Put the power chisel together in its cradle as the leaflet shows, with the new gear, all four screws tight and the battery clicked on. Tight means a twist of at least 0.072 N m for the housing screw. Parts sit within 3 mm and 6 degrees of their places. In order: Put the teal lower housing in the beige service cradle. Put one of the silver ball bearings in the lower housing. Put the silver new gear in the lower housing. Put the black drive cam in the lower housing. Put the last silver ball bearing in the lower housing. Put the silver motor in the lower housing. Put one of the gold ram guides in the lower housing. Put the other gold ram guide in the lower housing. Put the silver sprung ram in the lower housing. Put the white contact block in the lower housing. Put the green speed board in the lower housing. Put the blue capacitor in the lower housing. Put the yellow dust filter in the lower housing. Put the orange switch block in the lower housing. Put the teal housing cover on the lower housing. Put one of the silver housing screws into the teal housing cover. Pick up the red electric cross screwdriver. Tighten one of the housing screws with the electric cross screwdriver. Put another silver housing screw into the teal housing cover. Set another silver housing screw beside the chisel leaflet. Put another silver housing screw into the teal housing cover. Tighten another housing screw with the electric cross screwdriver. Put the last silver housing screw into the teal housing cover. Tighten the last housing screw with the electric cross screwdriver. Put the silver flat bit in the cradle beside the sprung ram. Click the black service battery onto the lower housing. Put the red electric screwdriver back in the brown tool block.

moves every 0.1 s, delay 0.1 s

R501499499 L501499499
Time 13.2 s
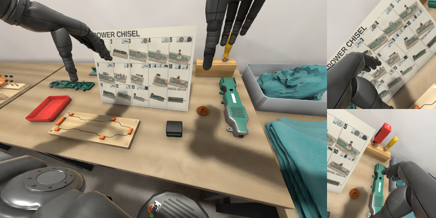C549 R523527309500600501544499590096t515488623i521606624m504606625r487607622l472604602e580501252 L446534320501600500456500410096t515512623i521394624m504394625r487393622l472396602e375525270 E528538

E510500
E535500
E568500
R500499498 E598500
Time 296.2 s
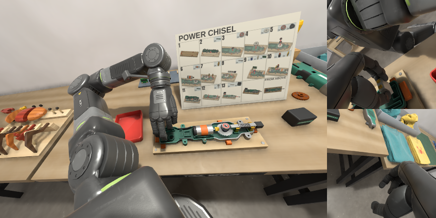C546 R609557223507600494566499575018t515524624i515570625m506543574r490541566l478539559e601546139 L486577299500598483499517598020t515473624i523440625m506435625r490457556l478458551e416552335 E554539

L499500501499502499500
L497500502498503499500
L497501503497504499500
L498501503496505498500
L498501503496506497500
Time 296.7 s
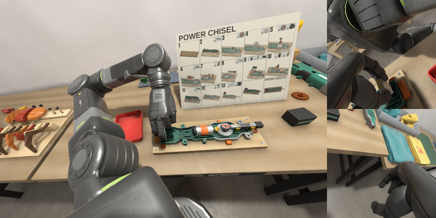C546 R609557223507600494566499575018t515524624i515570625m506543574r490541566l478539559e601546139 L485577300501598479504521598020t515473624i523440625m506435625r490457556l478458551e416552335 E554539

L497501503496506498500
L498502502497505499500
L499503501498504499500
L499502501
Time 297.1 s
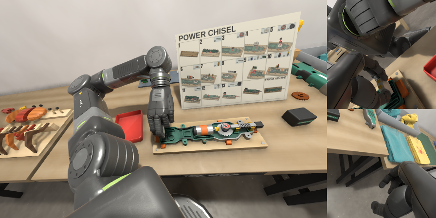C546 R609557223507600494566499575018t515524624i515570625m506543574r490541566l478539559e601546139 L484578301502597474512525596020t515473624i523440625m506435625r490457556l478458551e416552335 E554539

L500501500
hold
L500500499
hold
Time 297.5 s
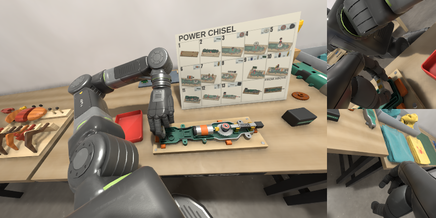C546 R609557223507600494566499575018t515524624i515570625m506543574r490541566l478539559e601546139 L484579301502596474513526596020t515473624i523440625m506435625r490457556l478458551e416552335 E554539

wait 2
L500499499
L500500498t500489497
L500501497
L499501498
L499501499
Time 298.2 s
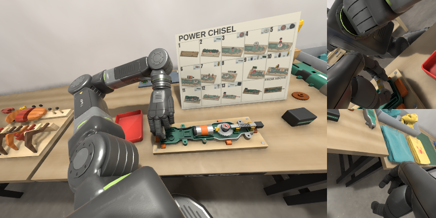C546 R609557223507600494566499575018t515524624i515570625m506543574r490541566l478539559e601546139 L484580301502596474513526596020t515473624i523439625m506435625r490457556l478458551e416553335 E554539

L500501500
L500501500
hold
hold
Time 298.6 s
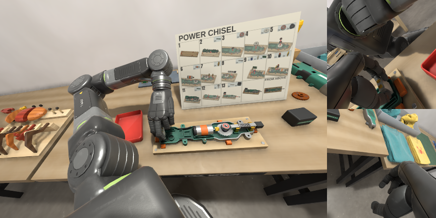C545 R609557223507600494566499575018t515524624i515570625m506543574r490541566l478539559e601546139 L484580301502596474513526596020t515472624i523439625m506435625r490457556l478458551e416553335 E554539

L500499499
L501499498
L501500498
hold
hold
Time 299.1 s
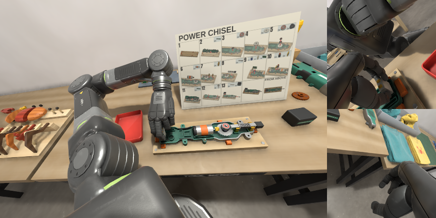C546 R609557223507600494566499575018t515524624i515570625m506543574r490541566l478539559e601546139 L484580300502596474513526596020t515472624i523439625m506435625r490457556l478458551e416553336 E554539

hold
hold
L499500499
L499501499
L499502500
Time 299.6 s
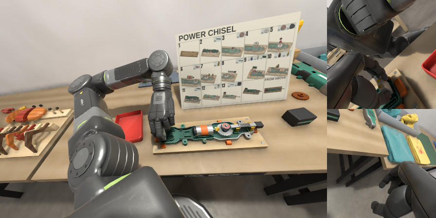C545 R609557223507600494566499575018t515524624i515570625m506543574r490541566l478539559e601546139 L484581300502597474513526596020t515472624i523439625m506435625r490457556l478458551e416553335 E554539

L499502500
Lt499489497i499502499m500511495
Lt499488497i499504499m500512495
L500502500t499486496m500513495
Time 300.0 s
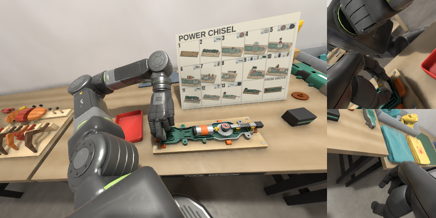C545 R609557223507600495566499575018t515524624i515570625m506543574r490541566l478539559e601546139 L484581300502597474513526596020t515472623i523439625m506435625r490457556l478458551e416553335 E554539

L501502500502500501500
L501502499503500501500
L501502498504501501500m500512496
L500503498503501501500m500513495
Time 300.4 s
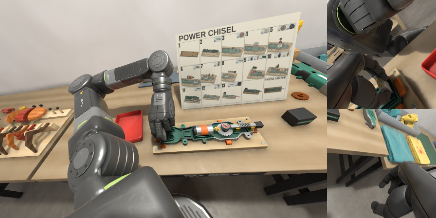C545 R609557223507600494566499575018t515524624i515570625m506543574r490541566l478539559e601546139 L484581300501598478514522597019t516471623i523439625m506435625r490457556l478458551e416552336 E554539

L500503498503500501500
L500503499502500500500
L500503499
hold
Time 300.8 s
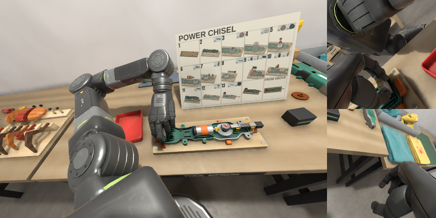C545 R609557223507600494566499575018t515524624i515570625m506543574r490541566l478539559e601546139 L485581300501598480514520597019t516471623i523440625m506435625r490457556l478458551e417552336 E554539

hold
L499503500499501500500
L499502500498502500500
L499502500498502501500
L500502501498503501500
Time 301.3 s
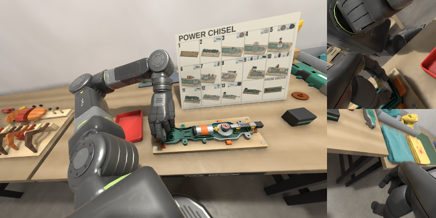C545 R609557223507600494566499575018t515524624i515570625m506543574r490541566l478539559e601546139 L484581300501598478515521596019t516471623i523440625m506435625r490457556l478458551e417552336 E554539

hold
L499502501499503500500
L499502501500502501500
L500502501500501502500
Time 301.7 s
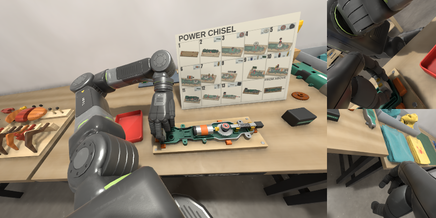C545 R609557223507600495566499575018t515524624i515570625m506543574r490541566l478539559e601546139 L484581300500597476519523595019t516471623i523439625m506435625r490457556l478458551e418552337 E554539

L501502500501500503500t497487497m500512496
L501502499502500503500
L501503498503500503500
L501503498503499502500m500514495
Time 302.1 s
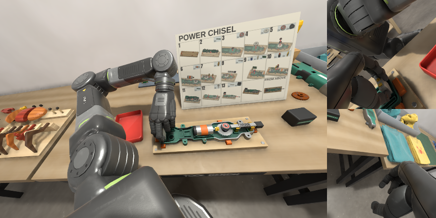C545 R609557223507600495566499575018t515524624i515570625m506543574r490541566l478539559e601546139 L484581300496598478518522596019t515471624i523439625m506434625r490457556l478458551e420551338 E554539

hold
L501503499
hold
hold
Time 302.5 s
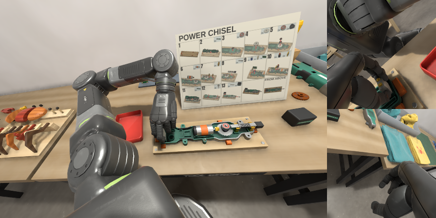C545 R609557223507600495566499575018t515524624i515570625m506543574r490541566l478539559e601546139 L485581300495598480517520597019t515471624i523439625m506434625r490457556l478458551e420551338 E554539

L500502499
hold
L500501499
hold
L499501499
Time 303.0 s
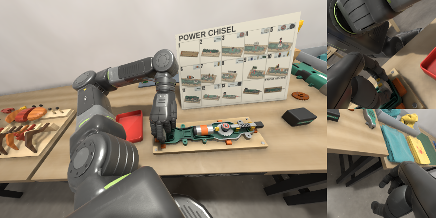C545 R609557223507600494566499575018t515524624i515570625m506543574r490541566l478539559e601546139 L484581300495598480517520597019t515471624i523439625m506435625r490457556l478458551e420551338 E554539

hold
hold
L500502499
hold
L500503500
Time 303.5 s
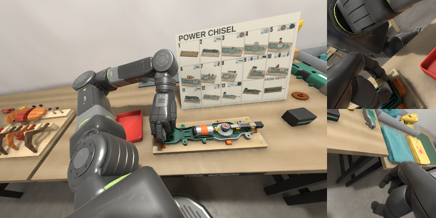C545 R609557223507600494566499575018t515524624i515570625m506543574r490541566l478539559e601546139 L484581300495598480517520597019t515472624i523440625m506435625r490457556l478458551e420551338 E554539

hold
L500504500
hold
hold
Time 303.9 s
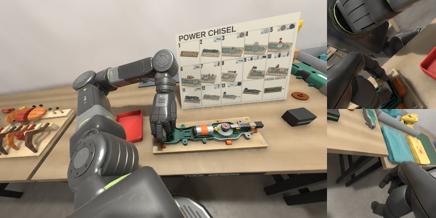C545 R609557223507600495566499575018t515524624i515570625m506543574r490541566l478539559e601546139 L484581300495598480517520596019t515471624i523439625m506435625r490457556l478458551e420551338 E554539

L500503500500500501500
hold
hold
L500502500m500512495
L500500500
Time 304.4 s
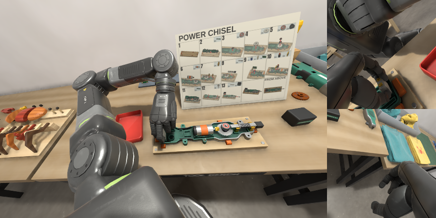C545 R609557223507600495566499575018t515524624i515570625m506543574r490541566l478539559e601546139 L484581300495598481517520597019t515471624i523439625m506435625r490457556l478458551e420551338 E554539

L500499500499500501500
L500499500m500513494
L500499499498500502500
hold
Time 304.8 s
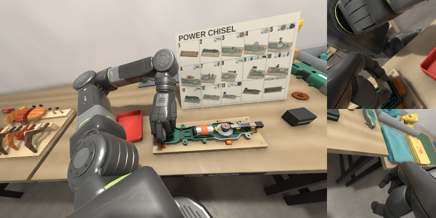C546 R609557223507600494566499575018t515524624i515570625m506543574r490541566l478539559e601546139 L484581300494598480516521596019t515472624i523440625m506435625r490457556l478458551e420551338 E554539

L500500499499500502500
hold
hold
Lt499485496i500501500m500512496
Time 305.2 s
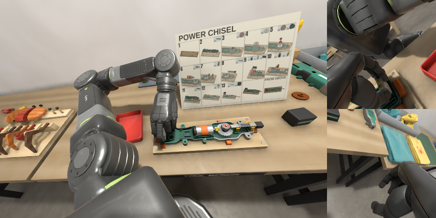C546 R609557223507600494566499575018t515524624i515570625m506543574r490541566l478539559e601546139 L484581300492597478516523596019t514472624i523440625m506435624r490457556l478458551e421551339 E554539

L500501499
L500502499
L499503499
hold
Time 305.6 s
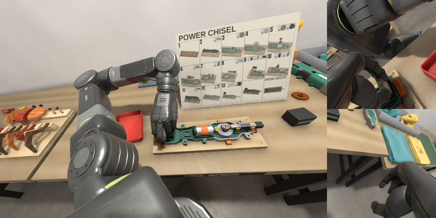C545 R609557223507600494566499575018t515524624i515570625m506543574r490541566l478539559e601546139 L484581300492597478516523596019t515472624i524440625m506435625r490457556l478458551e421551339 E554539

L500503500
L500504500
hold
L499504499
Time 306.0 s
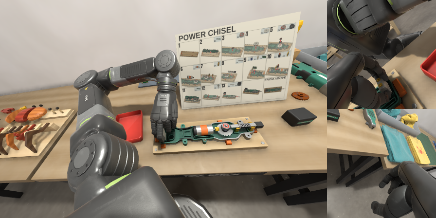C545 R609557223507600495566499575018t515524624i515570625m506543574r490541566l478539559e601546139 L484581300492597478516523596019t515471624i524440625m506435625r490457556l478458551e421551339 E554539

hold
hold
L500501499
L500499499
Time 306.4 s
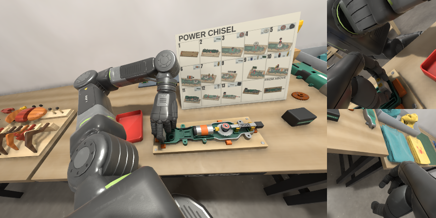C545 R609557223507600494566499575018t515524624i515570625m506543574r490541566l478539559e601546139 L484581300492597478516523596019t515472624i524440625m506435625r490457556l478458551e421551339 E554539

L500498498504500502500
L500498498507500503500t500486496i499502499m499513495
L500498498506500502500t500488497i499501499m500512495
Lt500491498i500499500m500511496
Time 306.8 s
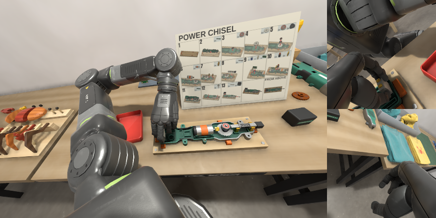C546 R609557223507600494566499575018t515524624i515570625m506543574r490541566l478539559e601546139 L484581300489598485515517597019t515472624i523440625m506435625r490457556l478458551e423550340 E554539

hold
Lm499510496
Lt499490497
hold
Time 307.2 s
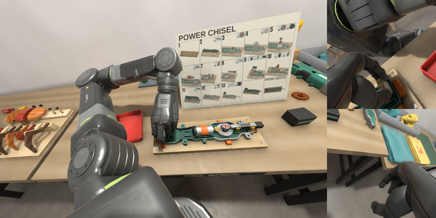C546 R609557223507600494566499575018t515524624i515570625m506543574r490541566l478539559e601546139 L484580300489598485515516597020t515472624i524439625m506435625r490457556l478458551e423550340 E554539

hold
L500498500
hold
L502498500
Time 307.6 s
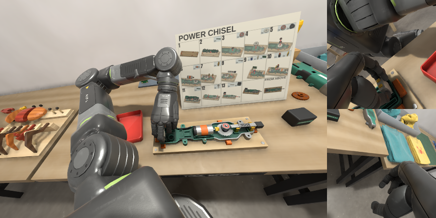C546 R609557223507600494566499575018t515524624i515570625m506543574r490541566l478539559e601546139 L484580300489598485515516597020t515472624i524439625m506435625r490457556l478458551e423550340 E554539

hold
L502499499
hold
hold
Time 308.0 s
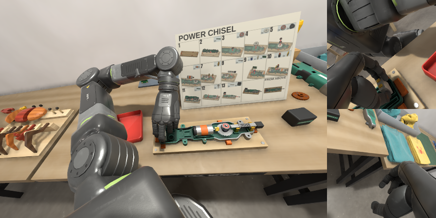C546 R609557223507600494566499575018t515524624i515570625m506543574r490541566l478539559e601546139 L485580300489598485515516597020t515472624i524439625m506435625r490457556l478458551e424549340 E554539

L499499500
hold
L498500500
hold
L498500499
hold
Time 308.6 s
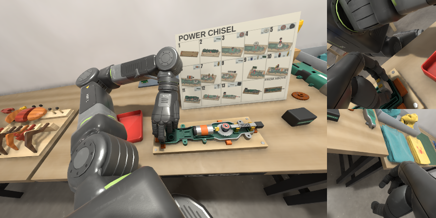C546 R609557223507600494566499575018t515524624i515570625m506543574r490541566l478539559e601546139 L485580300489598485515516597020t515472624i524439625m506435625r490457556l478458551e423549340 E554539

hold
hold
L500500499
L500501499
L500501499
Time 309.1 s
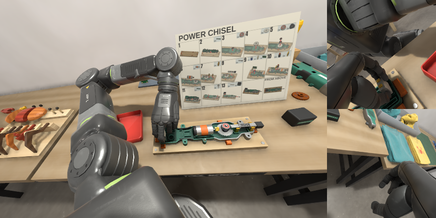C546 R609557223507600494566499575018t515524624i515570625m506543574r490541566l478539559e601546139 L485581300489598485515516597020t515472624i524439625m506435625r490457556l478458551e423550340 E554539

hold
hold
L499500500
L499500501
hold
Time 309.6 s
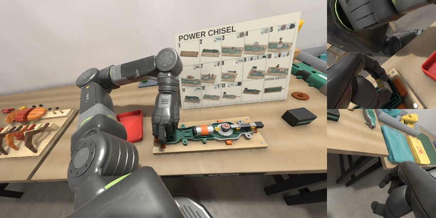C545 R609557223507600494566499575018t515524624i515570625m506543574r490541566l478539559e601546139 L485581300489598485515516597020t515472624i524439625m506435625r490457556l478458551e423550340 E554539

L499501500
L499501500
hold
hold
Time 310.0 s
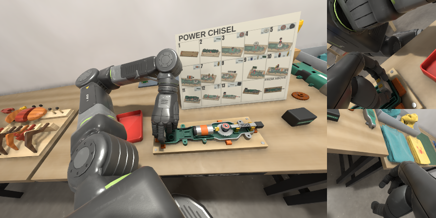C546 R609557223507600494566499575018t515524624i515570625m506543574r490541566l478539559e601546139 L485581300489598485515516597020t515472624i524439625m506435625r490457556l478458551e423550340 E554539

L500501500
L501502500
L501503499
L500503499
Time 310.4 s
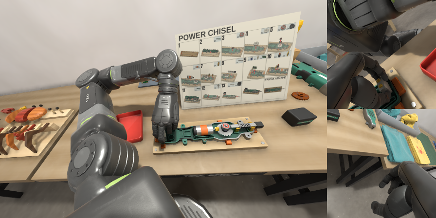C545 R609557223507600494566499575018t515524624i515570625m506543574r490541566l478539559e601546139 L485582300489598485515516597020t515472624i524439625m506435625r490457556l478458551e423550340 E554539

hold
hold
Lt499488497i499501499m500511496
hold
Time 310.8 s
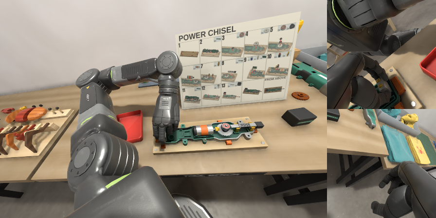C545 R609557223507600494566499575018t515524624i515570625m506543574r490541566l478539559e601546139 L485583300489598485515516597020t515472624i523439625m506435625r490457556l478458551e423550340 E554539

hold
L500501500t499490497m500510496
L500502500
hold
